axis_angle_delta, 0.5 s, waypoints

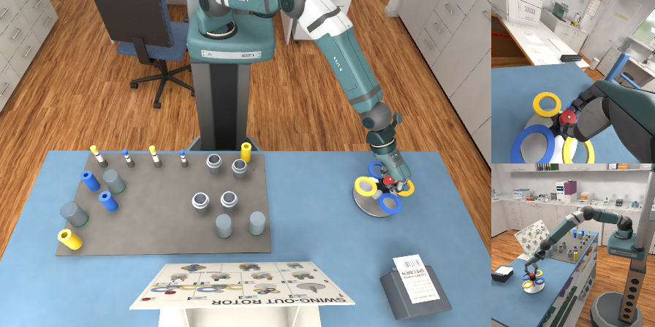R 593 530 121, -10 21 -97, 90 44 0, 21, tips 14 25 124, 19 64 125, 3 60 124. Base. Camera 1039 51 862, -56 5 -83, 2 100 4

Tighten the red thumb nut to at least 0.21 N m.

position: -0.2 0.2 0.0; rotation: -0.49 -0.33 0.81 15.5; gripper: 4.9; thumb: 0.0 -1.1 0.0; index: 0.1 1.3 0.0; middle: 0.1 2.1 0.1
base: 0.0 0.0 0.0
